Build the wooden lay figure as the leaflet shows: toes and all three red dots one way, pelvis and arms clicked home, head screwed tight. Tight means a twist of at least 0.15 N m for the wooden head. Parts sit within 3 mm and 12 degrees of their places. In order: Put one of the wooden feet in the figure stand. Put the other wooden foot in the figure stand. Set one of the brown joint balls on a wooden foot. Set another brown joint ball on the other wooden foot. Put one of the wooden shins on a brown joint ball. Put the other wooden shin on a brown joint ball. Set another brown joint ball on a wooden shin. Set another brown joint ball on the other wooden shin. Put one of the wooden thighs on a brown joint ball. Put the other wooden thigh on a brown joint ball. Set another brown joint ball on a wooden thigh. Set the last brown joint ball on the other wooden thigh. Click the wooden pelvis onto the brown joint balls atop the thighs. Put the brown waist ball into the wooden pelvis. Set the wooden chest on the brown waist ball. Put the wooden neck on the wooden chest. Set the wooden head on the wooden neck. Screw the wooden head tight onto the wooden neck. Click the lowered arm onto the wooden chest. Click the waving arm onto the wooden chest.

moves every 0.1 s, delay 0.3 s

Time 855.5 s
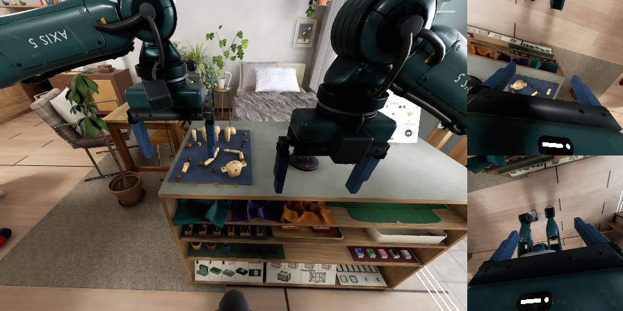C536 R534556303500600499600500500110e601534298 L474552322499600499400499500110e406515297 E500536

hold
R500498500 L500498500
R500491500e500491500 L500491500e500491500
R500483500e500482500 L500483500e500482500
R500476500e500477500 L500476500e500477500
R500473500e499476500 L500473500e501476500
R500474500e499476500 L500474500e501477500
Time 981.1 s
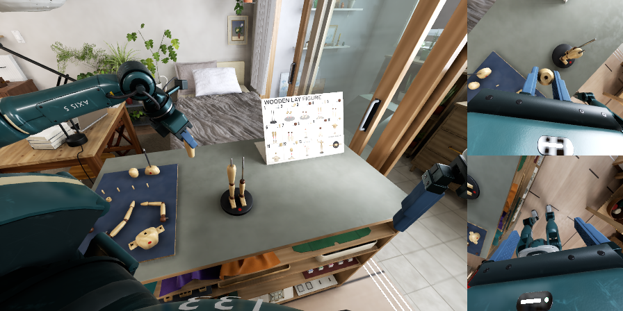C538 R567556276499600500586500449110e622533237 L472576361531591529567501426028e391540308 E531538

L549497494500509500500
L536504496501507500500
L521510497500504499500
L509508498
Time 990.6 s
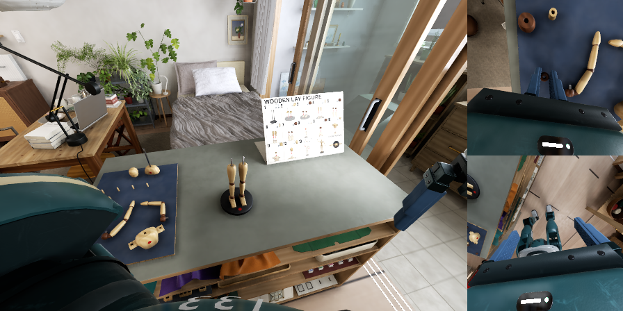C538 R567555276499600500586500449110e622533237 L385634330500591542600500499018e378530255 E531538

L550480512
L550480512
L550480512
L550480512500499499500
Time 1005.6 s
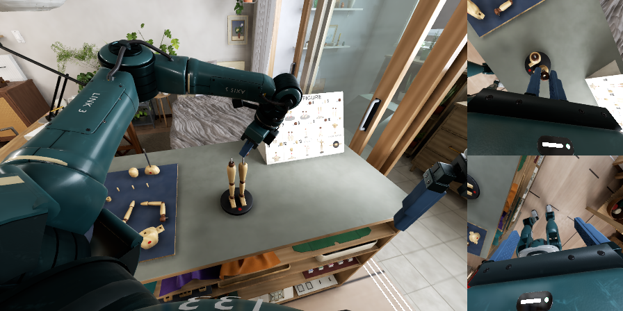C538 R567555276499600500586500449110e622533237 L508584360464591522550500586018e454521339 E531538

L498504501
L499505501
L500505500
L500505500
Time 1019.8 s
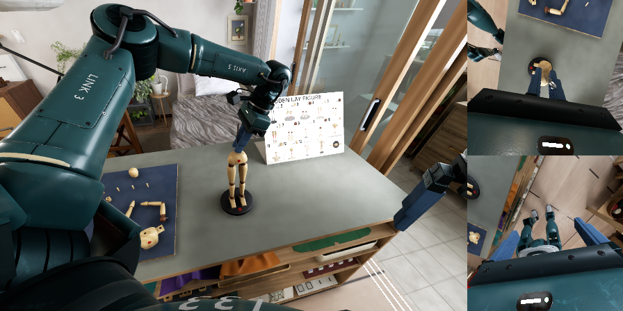C538 R567555276499600499586500449110e622534237 L502578359459591490477500597015e459510335 E531538

L493446499499502500532
L477454498500506500500
L461467496500509500500
L449485495500511501500
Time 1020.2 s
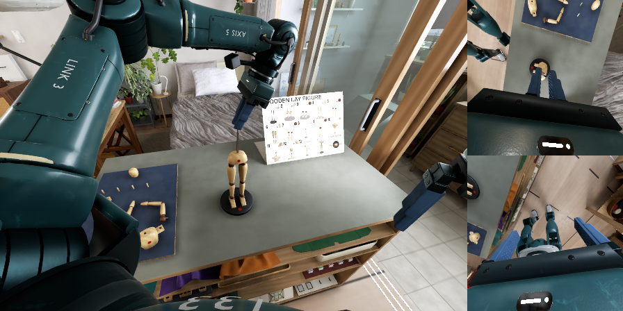C538 R567555276499600500586500449110e622534237 L502561359459591490477500597015e457503331 E531538

L444500495500513501500
L445513496500514501500e444509490
L448521496500514500500
L451528496500514501500
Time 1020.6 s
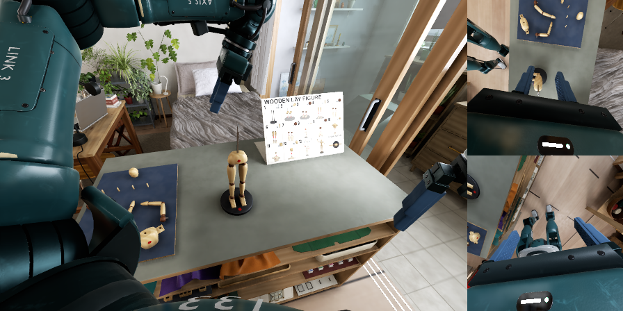C538 R567555276499600500586500449110e622534237 L484546357458591496491500600047e443498327 E531538

L453533497500513501500
L454535497500513501500
L454535496500514500500
L455535496500514500500e456556481
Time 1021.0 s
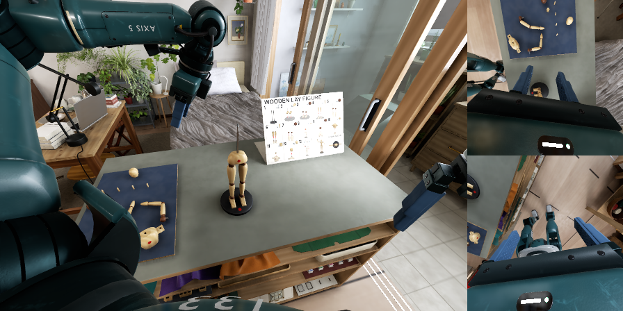C538 R567555276499600500586500449110e622534237 L462556355458591505512500599047e419505323 E531538

L455534496500513501500e461562477
L454535496500513501500
L455535496500513501500e468555461
L455535495500513501500e473543454
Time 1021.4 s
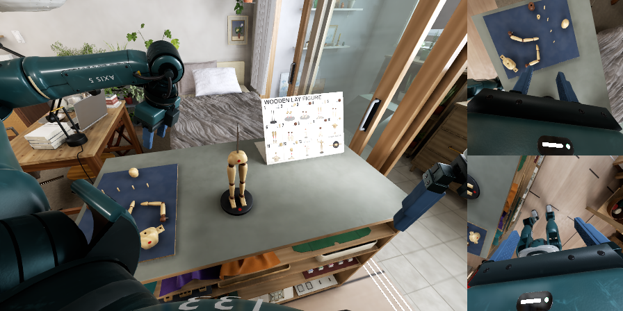C538 R567555276499600500586500449110e622534237 L443571354461591513532500595047e399524316 E531538

L453534495500513501500e476528448
L453533496500513501500e480520446
L454533496500513501500e485517446
L455535496500514501500e489516446
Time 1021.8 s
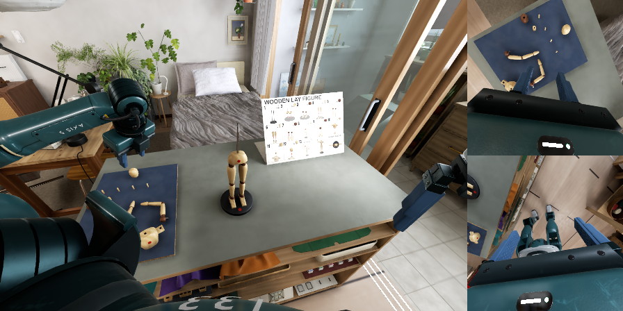C538 R567555276499600499586500449110e622533237 L424586352464591521550500587047e386547300 E531538

L455535495500514500500e494513450
L455534495500514500500e498511455
L455534495500514500500
L456535496500514500500
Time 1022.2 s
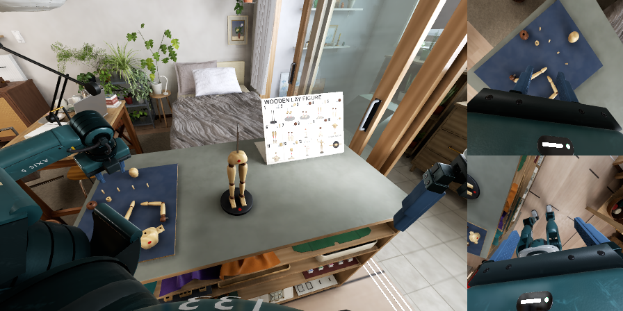C538 R567555276499600500586500449110e622534237 L405601350468591527566501575047e379555277 E531538

L457535496500513500500
L460535497501512500500e502503481
L465534499501510500500e502505491
L477529503500506500500e501505501
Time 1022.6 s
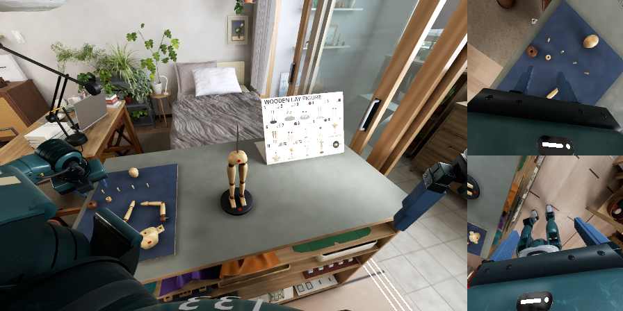C538 R567555276499600500586500449110e622534237 L386616348475591533580500560047e379558260 E531538

L488522506500503500500e501506507
L497513505
L500504502
hold
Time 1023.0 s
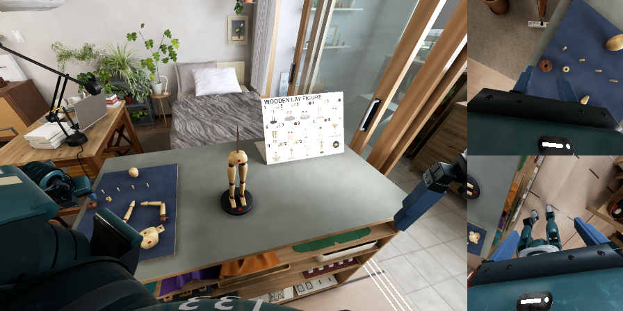C538 R567555276499600500586500449110e622534237 L373629348479591536586500550047e379559256 E531538

hold
hold
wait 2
L501500501
hold
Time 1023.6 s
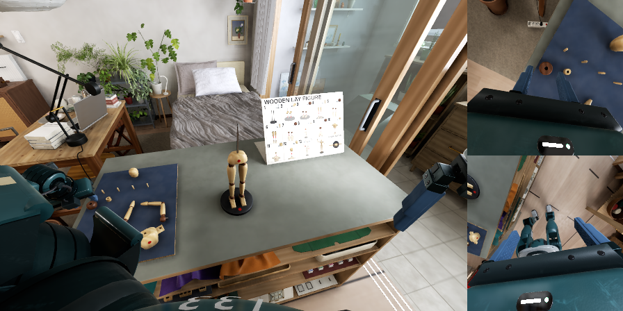C538 R567555276499600500586500449110e622534237 L373631349479591537587500550047e379560257 E531538

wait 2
L500506502
L499511505
L498513507
L497513506
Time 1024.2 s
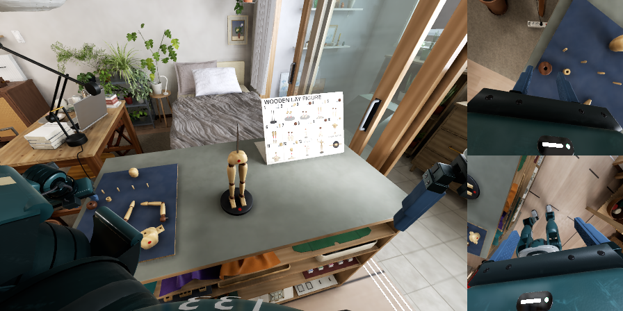C538 R567555276499600500586500449110e622534237 L373631350479591537587500550047e379560257 E531538

L498512505
L498511504
L498507503
hold
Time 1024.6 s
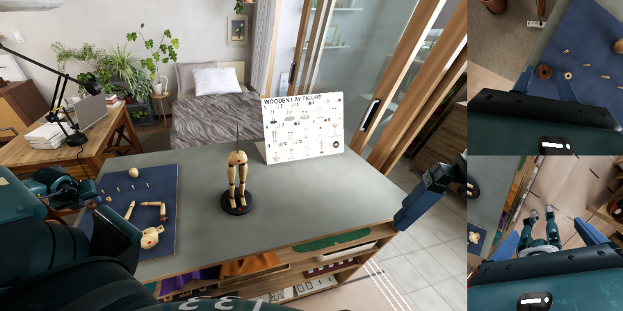C538 R567555276499600500586500449110e622534237 L372636352479591537587500550047e379561261 E531538

hold
L500499500500500500479
hold
L500500500
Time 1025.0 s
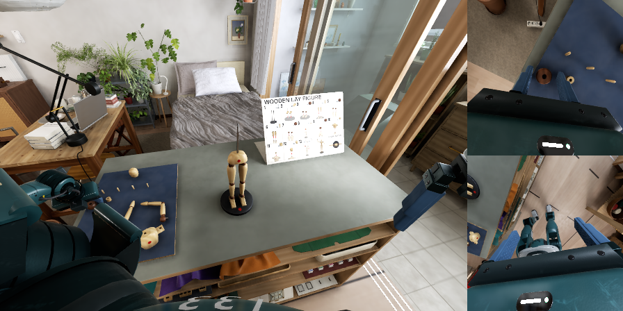C538 R567555276499600500586500449110e622534237 L371639353479591537587500550047e379562263 E531538

hold
hold
hold
L500500500500500500494
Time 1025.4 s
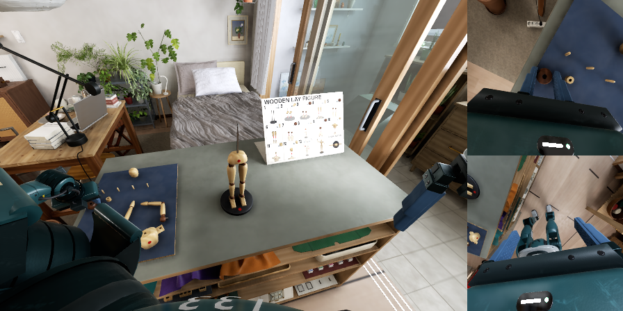C538 R567555276499600500586500449110e622534237 L371639353479591537587500550031e379562263 E531538

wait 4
L501489500e500499496
L504477500e499496494
L517468500e498493495
L531466501e498493498
L541465501e499495503
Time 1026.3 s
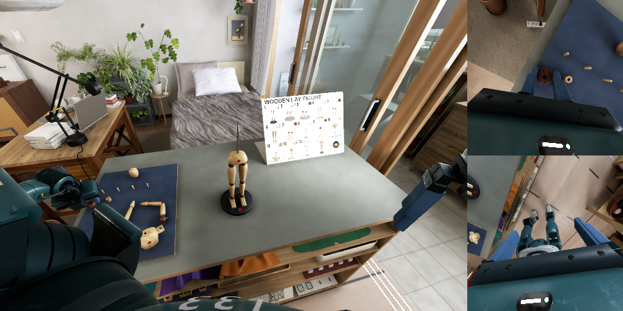C538 R567555276499600500586500449110e622534237 L372636353479591537587500550030e380562262 E531538

L544465502e499496507
L546466502e499495513
L547466502e499495518
L547466502e499495521
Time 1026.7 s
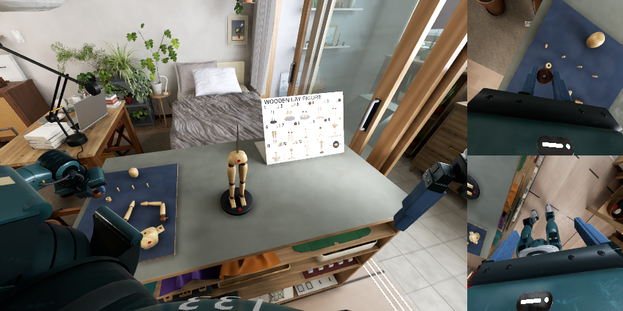C538 R567555276499600500586500449110e622534237 L385621353478591537587500550030e379559261 E531538

L548466502e500494527
L548466502e502492533
L547466502e504489538
L547466502500500499500e507488541
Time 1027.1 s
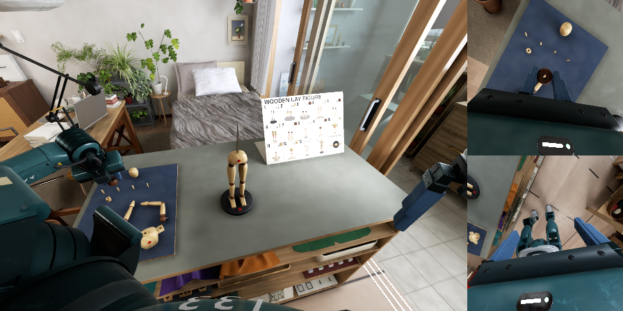C538 R567555276499600499586500449110e622534237 L405606354478590537587500550030e378557268 E531538

L547466502
L547465502
L547466501
L547467501
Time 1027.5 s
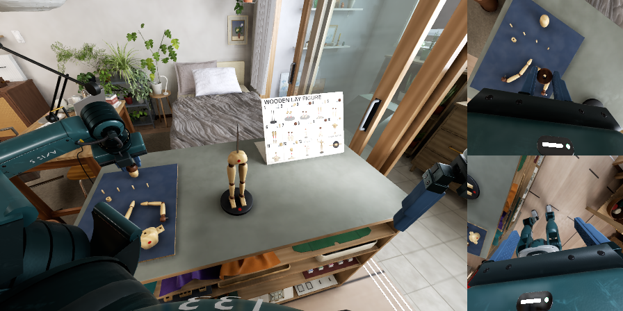C538 R567555276499600499586500449110e622534237 L425592355479591537587500550030e380553283 E531538

L547466502
L547465502
L547466501
L548467501e538465534
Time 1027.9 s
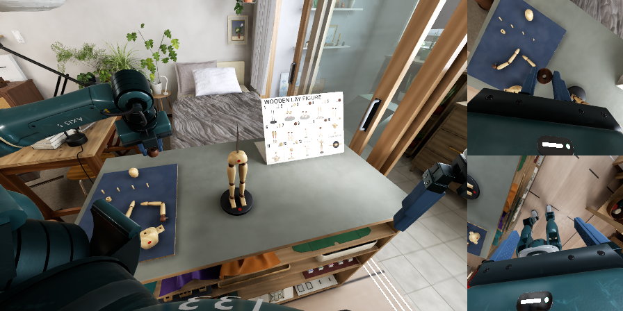C538 R567555276499600500586500449110e622534237 L444577355478590537587501550030e387543303 E531538

L549469501e540464529
L550472501e543466525
L553476501500501499500e546466520
L555482502e548461513
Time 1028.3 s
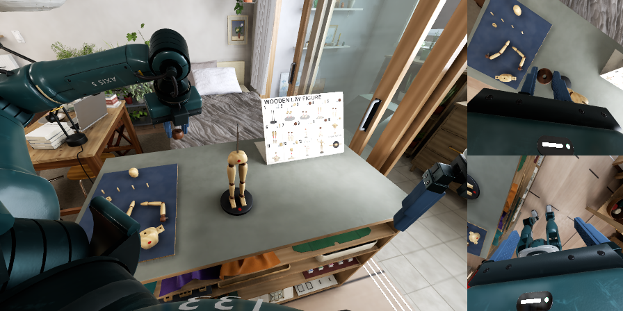C538 R567555276500600500586500449110e622534237 L464563356478590537587501550030e402529320 E531538

L555486502e550463508
L554490501e550473507
L550496501e547485507
L535505501e533495506
